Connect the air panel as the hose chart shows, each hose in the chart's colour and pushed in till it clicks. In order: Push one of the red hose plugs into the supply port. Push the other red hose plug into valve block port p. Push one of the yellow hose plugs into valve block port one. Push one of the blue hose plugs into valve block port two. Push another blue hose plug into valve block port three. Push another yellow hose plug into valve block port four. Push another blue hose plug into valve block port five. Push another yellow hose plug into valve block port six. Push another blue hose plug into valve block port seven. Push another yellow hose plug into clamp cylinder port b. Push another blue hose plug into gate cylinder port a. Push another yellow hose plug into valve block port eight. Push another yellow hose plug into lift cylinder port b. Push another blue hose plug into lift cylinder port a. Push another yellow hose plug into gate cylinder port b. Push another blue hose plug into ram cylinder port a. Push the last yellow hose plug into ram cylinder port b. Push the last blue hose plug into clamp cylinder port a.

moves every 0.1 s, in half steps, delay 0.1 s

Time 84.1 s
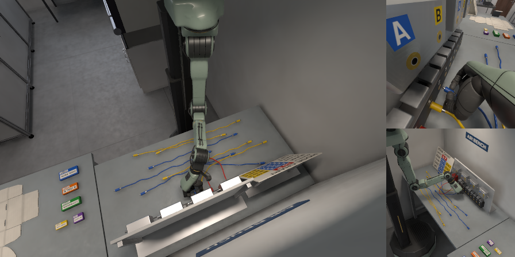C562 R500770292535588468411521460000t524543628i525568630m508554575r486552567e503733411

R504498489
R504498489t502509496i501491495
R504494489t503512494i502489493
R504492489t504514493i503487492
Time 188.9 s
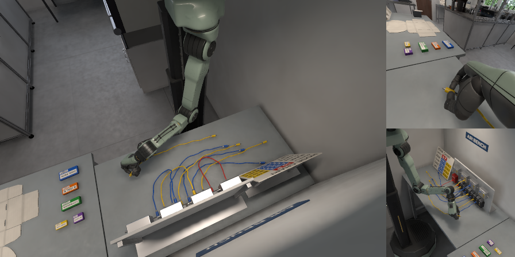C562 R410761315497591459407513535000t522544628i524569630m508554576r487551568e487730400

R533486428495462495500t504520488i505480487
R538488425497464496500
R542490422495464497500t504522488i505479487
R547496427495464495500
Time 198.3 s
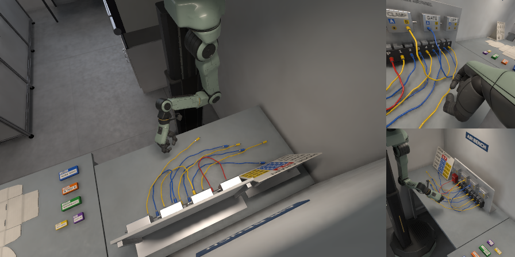C562 R466754355537591483448505415005t522539628i524574631m508553589r487548580e524732437

B500500554
B500500558
R502500500 B500500561
B500500564
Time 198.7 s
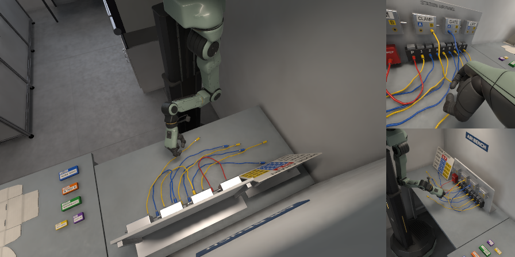C562 R482754351540591489463505407005t522539628i524574631m508553589r487548580e525732442

B500500565
R500500500500498500500 B500500564
B500500562
R500500500500500500500 B500500559
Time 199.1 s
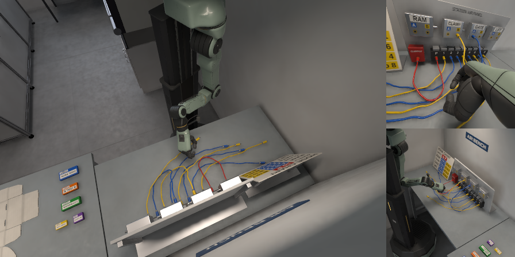C562 R500754350541591497483505402005t522539628i524574631m508553589r487548580e524732447

B500500555
B500500550
B500500544
R498500500 B500500536
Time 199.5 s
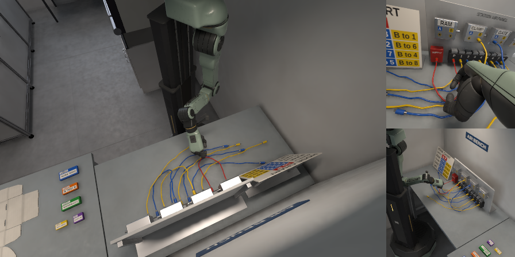C562 R515754352541591504499505400005t522539628i524574631m508553589r487548580e523732452

B500500528
B500500520
B500500511
R498500498 B498500505
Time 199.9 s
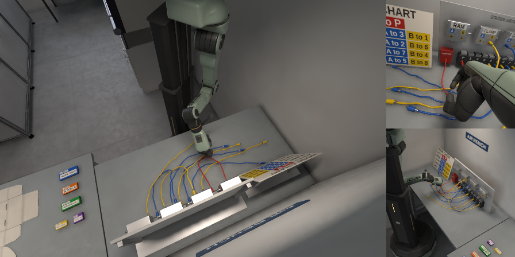C562 R522754354540591507507505400005t522539628i524574631m508553589r487548580e522732455

B491500508
B481500517
R496498503 B470499527
R497498505 B461499536
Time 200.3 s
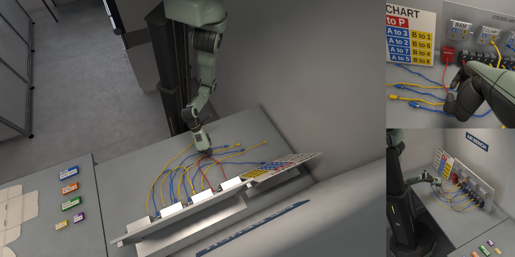C562 R521754357540591509510505401005t522539628i524574631m508553589r487548580e518732457

B454498542
B448498548
B444497551
B443497553
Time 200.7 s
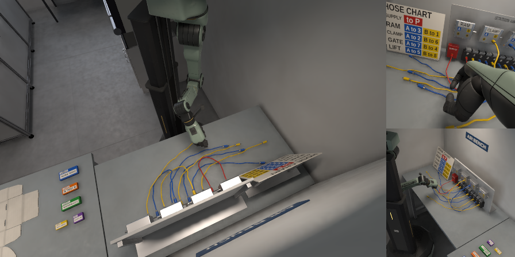C562 R513754370538591514524505403005t522539628i524574631m508553589r487548580e498732468

B443497552
B446497549
B450498545
B457498538
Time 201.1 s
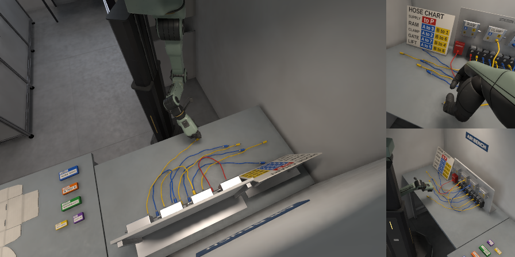C562 R501754384536591520539505408005t522539628i524574631m508553589r487548580e471732478

B465499532
B474499523
B485499514
hold
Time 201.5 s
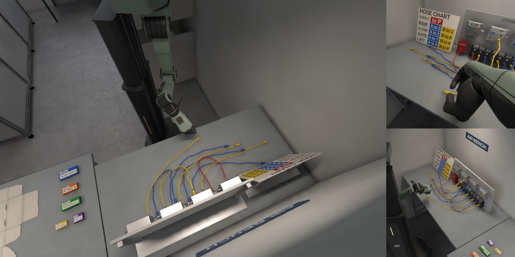C562 R494754390534591523547505412005t522539628i524574631m508553589r487548580e453732482

R504500499
hold
hold
hold
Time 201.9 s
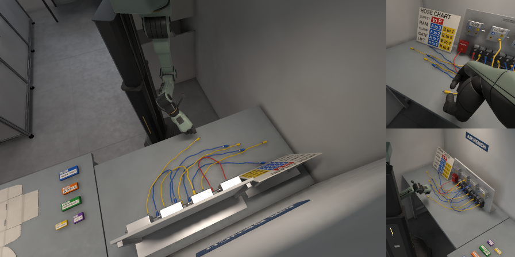C562 R494754390534591523547505412005t522539628i524574631m508553589r487548580e452732482

hold
hold
R512528486 B500500500
R518556473
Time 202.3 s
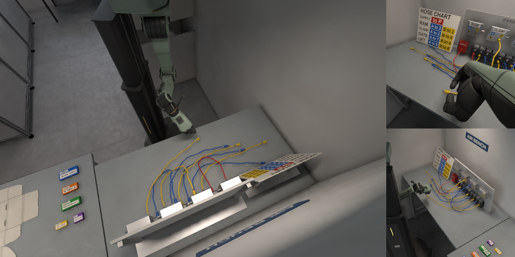C562 R494755390534591523547505412005t522539628i524574631m508553589r487548580e452732482

R519564468
R519564468500502500500
R518558473
R514550477
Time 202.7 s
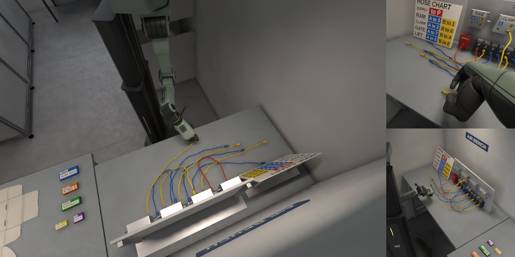C562 R498769384534591524547506412005t522539628i524574631m508553589r487548580e451732478

R508528487
R503508495
R500500500
hold
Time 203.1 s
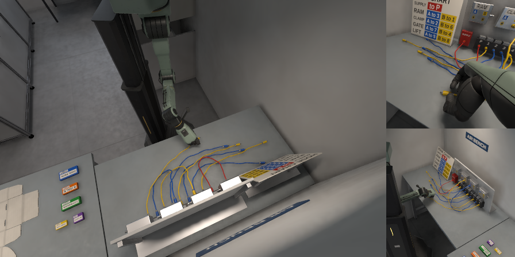C562 R500774381534591524547506412005t522539628i524574631m508553589r487548580e451733476

R502502500
R510512496
R515522493
R512526496
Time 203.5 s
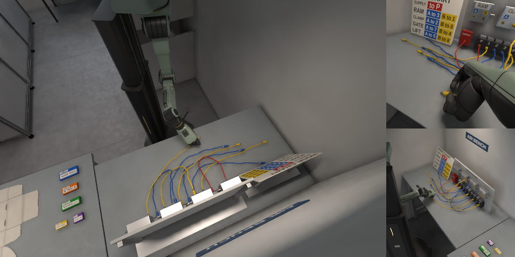C562 R501776381534591524547506412005t522539628i524574631m508553589r487548580e450733476

R504524499
R500520500498500500500
R500514500
R500508502
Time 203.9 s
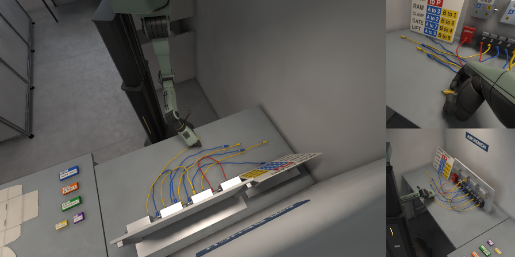C562 R502781380533591523547505412005t522539628i524574631m508553589r487548580e450733476

hold
hold
Rt500503500i500496500
Rt500505500i501495500
Ri501495500
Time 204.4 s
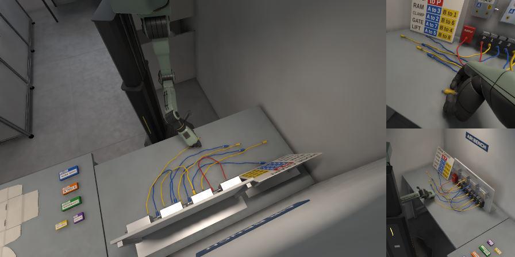C562 R502781380534591523547505412005t522539628i524573631m508553589r487548580e450733476

Rt500499500i500498500
Rt501506497i501493496m500500498r500500499
Rt502515492i503485491m500499496r500500496
Rt503522488i504480487
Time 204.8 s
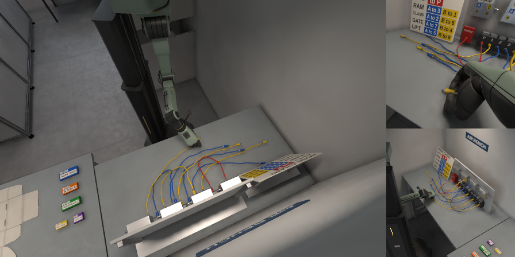C562 R502781380533591523547505412001t522541628i524569631m508553589r487548580e450733476

Rt503521488m500500496r500500496
R498486498500506500500t502518490i502483490m500500496r500500497
R497460496500518502500t501514493i501487493m500500496r500500497
R487438484500524502500t501510496i501491496m500500496r500500497
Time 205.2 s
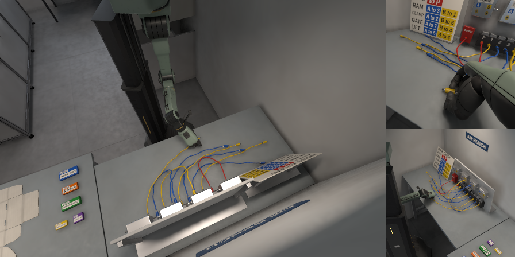C562 R502780380534591522545505411000t523543628i526568630m508552584r487548575e450733477

R469428461500524502500t501511495i502490495m500500496r500501497
R454430443500528502500t502513493i503487493m500500496r500501497
R448440434503534504500t502516491i503485491m500500496r500501497
R446448430503536504500t502518490i502483490m500501497r500501497
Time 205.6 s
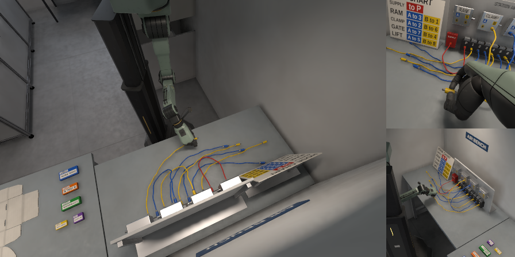C562 R496765372537592515527505404000t523543629i525568630m508552579r487549571e451733474

R445450426501534504500t502520488i502482488
R442448422501532504500t503522487i504480487m500502499r500502498
R440448423501532504500
R443450424501534504500t503521487
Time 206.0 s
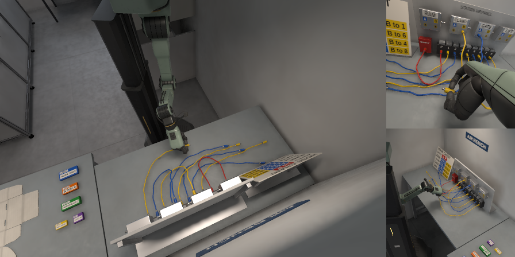C562 R484754356538592507501507400000t523543628i526568631m508553576r487551568e453734461

R445452428501536506500
R445454428501534506500
R442454422499526504500
R440458421499524504500
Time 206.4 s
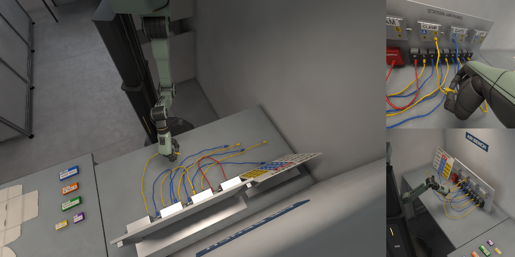C562 R471743339536593498475508404000t523544628i525568631m508554575r487552567e453733445

R440464421501530504500t503519489i504481488
R442468420501532504500t503520488
R440470419501532504500t503521487i504480487
R437474417499532504500
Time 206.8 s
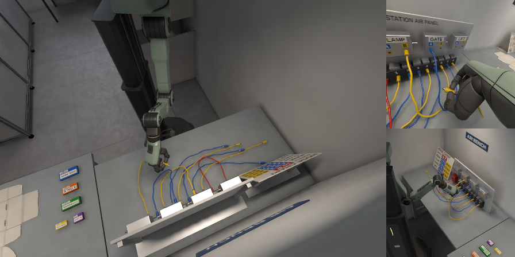C562 R458735321533594491455508411000t523544628i524568630m508554576r487552567e452729426

R437478415499534504500
R437482413499534504500
R437484413499534506500
R437486413501534506500
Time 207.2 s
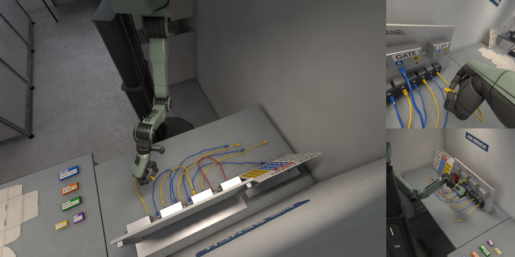C562 R444730302528595484434507425000t523544628i525568631m508554576r487552567e450721409

R437488413499534504500
R443492416499534504500
R454498420499532504500
R474508427499528504500
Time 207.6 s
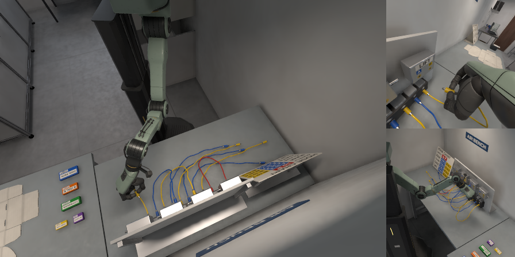C562 R430728283521595479417506445000t523544628i525568631m508554576r487552567e447709393

R497524436499524506500
R510526452499518504500
R509516478
R504504497498502502500
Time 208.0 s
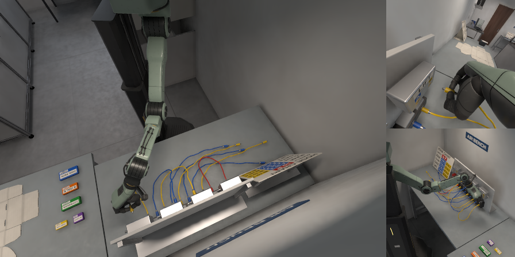C562 R427731268515596476408504461000t523544628i525568631m508554576r487552567e449698381

Rt503520488i504481487
Rt502516491i503484490m500500499r499501499
Rt501511494i502488493m500501498r499501498
Rt501509495i502490495m500500499r500501499
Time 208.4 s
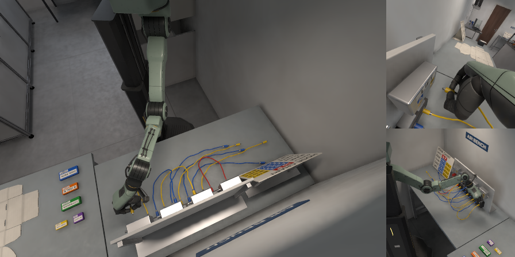C562 R427732268514596475408503461000t523544628i524568631m508554575r487552567e450698381

R502502498
Rm500499501r500500501
hold
hold
